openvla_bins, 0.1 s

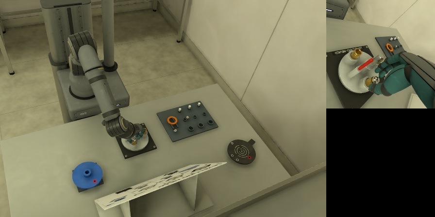R -120 127 1223, -12 65 75, 70 -48 53, 25, tips 13 20 105, 20 59 106, 5 58 105. Base. Camera 1085, 12 -65 -75

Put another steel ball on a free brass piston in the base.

129 125 124 128 128 128 80 128 128 128 128 128 128 128 128 128 128 128 128
